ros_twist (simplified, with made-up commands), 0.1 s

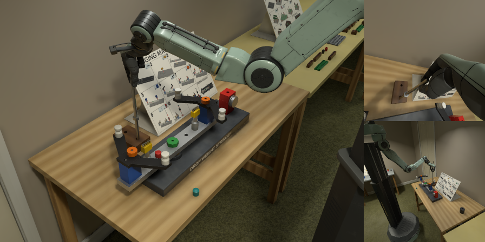R 479 538 285, -1 0 -100, 98 21 -1, 0, tips 19 44 148, 22 68 150, 8 54 76, -14 52 68. Base. Camera -588 579 895, 79 -16 -59, -19 -98 1

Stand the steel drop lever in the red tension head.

twist: {linear: {x: -0.001, y: 0.001, z: 0.046}, angular: {x: 0.00, y: 0.00, z: 0.00}}
gripper: {position: 0.000}
thumb: {thumb_x: 0.000, thumb_y: 0.000, thumb_z: 0.000}
index: {index_x: 0.000, index_y: 0.000, index_z: 0.000}
middle: {middle_x: 0.000, middle_y: 0.000, middle_z: 0.000}
ring: {ring_x: 0.000, ring_y: 0.000, ring_z: 0.000}
cmd_vel: {linear: {x: 0.000, y: 0.000}, angular: {z: 0.00}}
